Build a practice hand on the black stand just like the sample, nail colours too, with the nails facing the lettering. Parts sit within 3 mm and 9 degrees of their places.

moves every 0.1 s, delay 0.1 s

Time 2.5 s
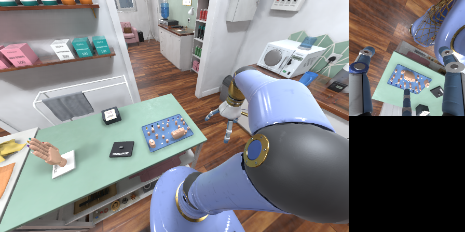C547 R555611340500600500408500461142t500418647i571541647m429541647e533531264

R448527534501513500500
R446528535501515501500
R444530533501516501500
R441531530501516501500
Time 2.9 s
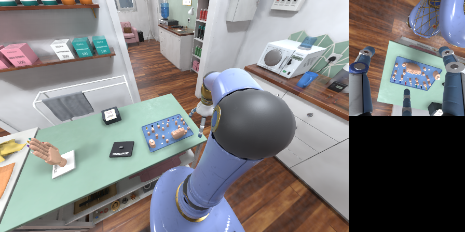C547 R535621353501600499402500478142t500418647i571541647m429541647e527530275

R439531527501515501500
R439530525501515501500
R444528521501513501500
R451526517501510501500
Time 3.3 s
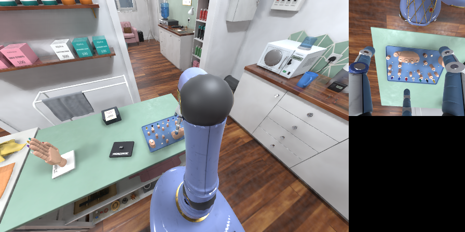C547 R511634363501600499400501500142t500418647i571541647m429541647e515533291

R459522513501506501500
R467519510501503501500
R477513507
R486507505
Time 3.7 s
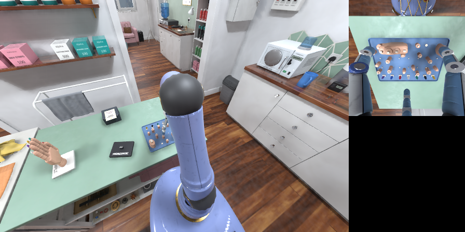C547 R495643368501600499400501508142t500418647i571541647m429541647e505537300

R493503502
hold
hold
hold
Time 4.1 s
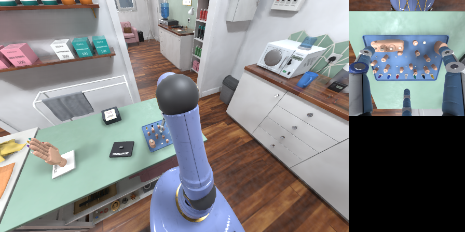C547 R492645369500600499400500508142t500418647i571541647m429541647e502538302

hold
hold
R501499501
hold
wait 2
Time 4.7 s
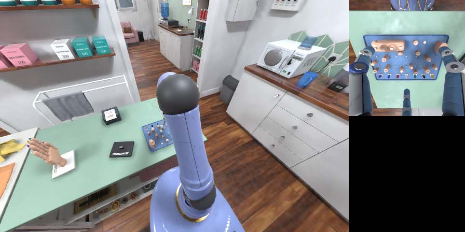C547 R492644370500600500400500508142t500418647i571541647m429541647e503538302

R496501497t500505500i495497500m505497500
R491503494t500511500i490495500m510495500
R483505490500495500500t500511500i490494500m510494500
R476506486500488500500t500509500i491495500m509495500
R471508483500479500500t500507500i491495500m509495500
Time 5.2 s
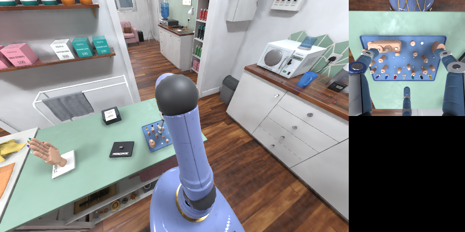C547 R487646367500600500400500503124t500430647i560535647m440535647e501538300

R469509481500473500500t500505500i491495500m509495500
R468510481500469500500t500505500i491495500m509495500
R468511481500469500500t500507500i491494500m509494500e490502496
R469514481500470500500t500508500i491494500m509494500e488503498
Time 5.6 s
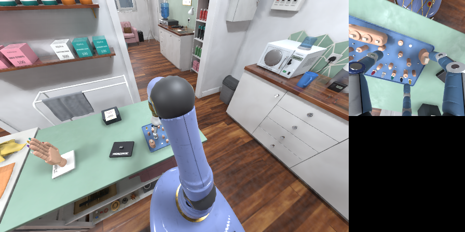C547 R474650359501600500407500464102t500437647i550529647m450529647e498538299

R472516482500473500500t500508500i490494500m510494500e488504500
R479519486500481501500t500508500i490494500m510494500
R485520490500490501500t500508500i491495500m509495500
R493517496t500508500i495498500m505498500
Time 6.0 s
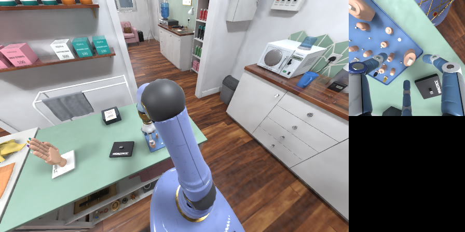C547 R465656353501600500423501436080t500446647i539522647m461522647e494540299

R498512499t500509500i497499500m503499500
Rt500502499i495497499m505497499
R500501500t500512498i483490495m517490495
R500500500t500505500i501500500m499500500
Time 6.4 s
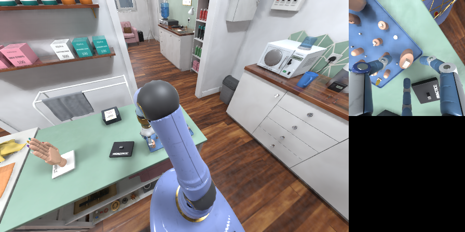C547 R463661352500600500425500434063t500456647i532518647m468519647e492542301

Rt500508499i495497499m505497499
Rt500499501i508505502m492505502
R500503500
R499506500
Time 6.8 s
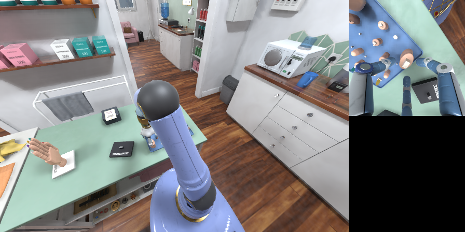C547 R463662352500600500424500434051t500463646i528516646m472516646e492542301

R499512500500501500500t500499500
R499515499
R499517499i501500500m499500500
R499516500
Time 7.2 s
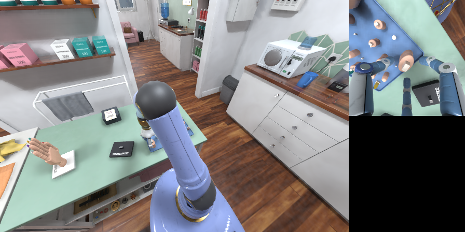C547 R462667351500600500424500435061t500461647i533519647m467519647e489544304

R500512500
R501508500
hold
hold
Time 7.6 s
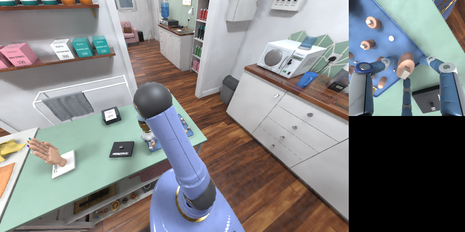C547 R462671351500600500424500435062t500461647i534519647m466519647e487546306

hold
Rt500505500i495497500m505497500
hold
Rt500505500
Rt500505500i495497500m505497500
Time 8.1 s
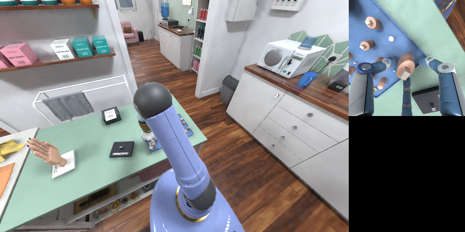C547 R462672351500600500424500435053t500465647i530517647m470517647e487546306

Rt500505500i495497500m505497500
Rt500505500i495497500m505497500
Rt500505500i495497500m505497500
Rt500505500i495497500m505497500
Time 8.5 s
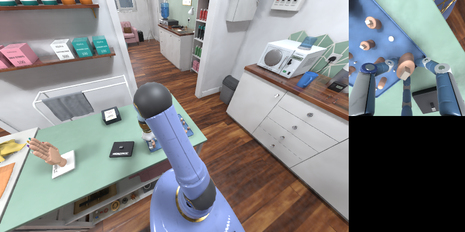C547 R462672351500600500424500435040t500471647i524514647m476514647e487546306

Rt500505500i495497500m505497500
Rt500503499i496498498m504498498
Rt500509496i489494494m511494494
Rt500515493i482490490m518490490
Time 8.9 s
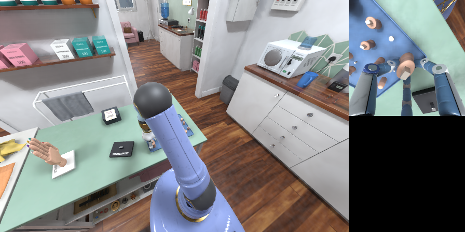C547 R462672351500600500424500435035t500473647i522513647m478513647e487546306

R500497500t500516493i481489490m519489490
R500491500i483489491m517489491
R499484500
R500479500
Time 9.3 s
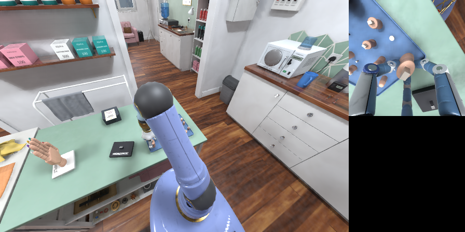C547 R462668351500600500424500435033t500475646i520513646m480513646e489544305

R500478500m517488491
R500482500
R500489500
hold
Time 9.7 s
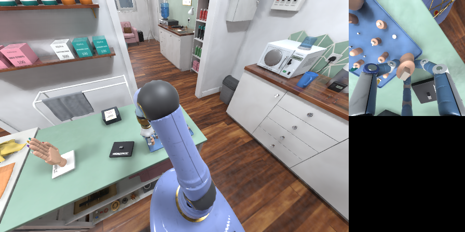C547 R462661351500600500424500435033t500475646i520513646m480512646e492542302

hold
hold
R495498500
R489495499500502500500i484488492
R479492497500509500500
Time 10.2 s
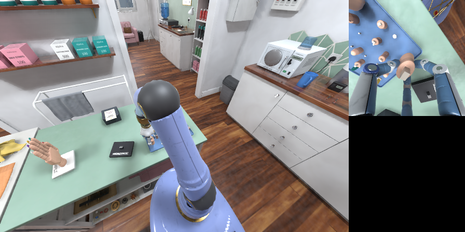C547 R461660351500600500424500435033t500475646i520513646m480512646e491542301

R473490496500517500500
R472490496500525500500
R476490497500531500500m516487492
R479490497500534500500e486503490
